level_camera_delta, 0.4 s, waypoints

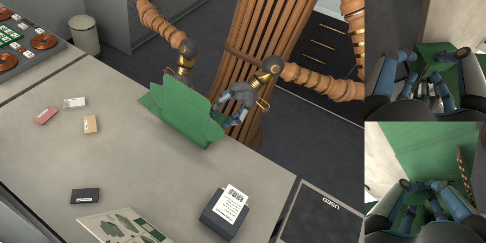R 41 850 736, -16 91 -39, 98 9 -19, 2, tips 0 -12 177, 9 -3 177, -2 9 178, -12 0 178. L 243 802 687, -54 80 -24, 33 -6 -94, 72, tips 0 47 178, 42 0 177, 1 -44 178, -41 0 177. Base. Camera 871, 7 78 63, 100 -10 0

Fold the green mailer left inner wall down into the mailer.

R500511500501500499498t500518487i470503478m502469477r530500478 L505504493509507481502t500500500i506500502m500497501r494500501 B500500500
